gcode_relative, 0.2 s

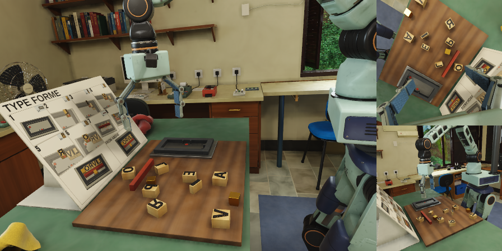R 534 263 1041, 0 0 -100, 56 83 0, 138. Base. Camera 188 792 1241, 40 -85 -33, -91 -40 -9

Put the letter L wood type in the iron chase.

G91 G1 X0.8 Y-1.3 Z-18.9 A0.0 B0.0 C0.0 S98.0
